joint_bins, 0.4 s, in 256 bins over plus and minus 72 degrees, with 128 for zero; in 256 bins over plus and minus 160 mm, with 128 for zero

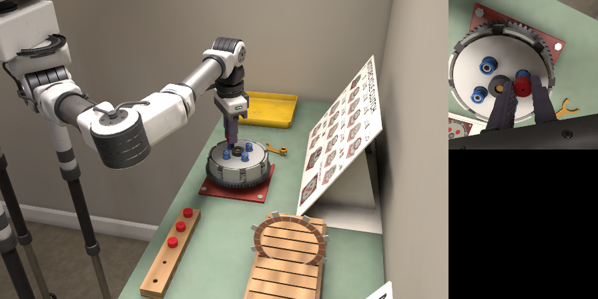R joints 41 91 -81 117 -85 97 -138, 650 132 119, 0 0 -100, -58 82 0, 20. Torso joints 640. Base. Camera 895 -813 685, -23 82 -53, 97 25 -3

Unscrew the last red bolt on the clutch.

128 127 128 128 128 128 103 81 128 128 128 128
